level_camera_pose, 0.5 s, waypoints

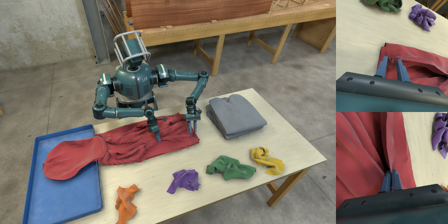R -60 1089 844, 29 88 -37, 24 -44 -86, 4. L 174 1084 916, 5 71 -71, -95 -18 -25, 25. Base. Camera 1938, 0 70 71, 100 0 0
R485772461529588463524456414004 L544771479505571429405482475025 B500500500

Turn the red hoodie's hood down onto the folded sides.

R485772461530588463524456414000 L548756488504580440405485473039
